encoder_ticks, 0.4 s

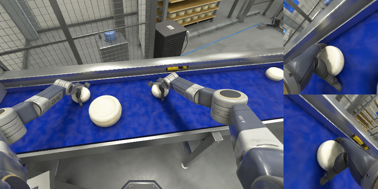R joints 9 64 -99 28 66 -30 29, 693 -122 0, -3 0 -100, 99 12 -3, 96, tips 15 -29 113, 21 122 114, 4 122 116, -12 123 111, -29 120 89. L joints 40 64 -100 37 64 -30 27, 653 390 -1, -3 -1 -100, -97 -25 4, 96, tips 15 29 113, 21 -122 114, 4 -122 115, -13 -122 112, -29 -118 91. Torso joints 652. Base. Head 0 52. Camera 111 1 707, 62 0 -79, 0 -100 0
2151,2779,923,2370,2804,1702,2377,96,15,-29,113,21,122,114,4,122,116,-12,123,111,-29,120,89,2507,2776,908,2465,2779,1703,2357,96,15,29,113,21,-122,114,4,-122,115,-13,-122,112,-29,-118,91,652,0,0,2048,2047,2634

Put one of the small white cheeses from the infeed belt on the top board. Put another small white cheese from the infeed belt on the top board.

2149,2779,923,2369,2805,1702,2377,96,15,-23,117,21,115,118,4,106,124,-12,105,122,-28,103,103,2507,2776,908,2465,2779,1703,2357,96,15,27,115,21,-121,115,4,-102,125,-13,-101,121,-28,-99,105,652,0,0,2048,2049,2635
